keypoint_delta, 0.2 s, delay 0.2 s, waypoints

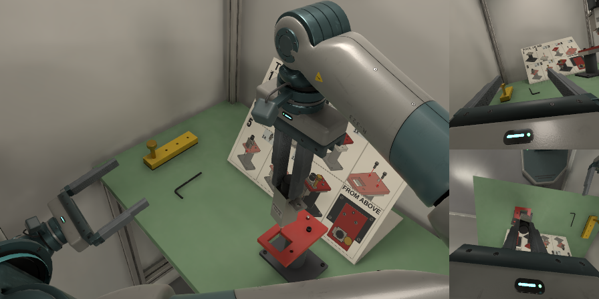R 102 491 441, 0 100 0, -65 0 76, 25. L -220 689 619, 78 -23 58, 61 10 -79, 128. Base. Camera 788, 0 69 73, 100 0 0

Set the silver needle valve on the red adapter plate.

R499514495498500512506500493 L500500500501500500501501500 B500500500
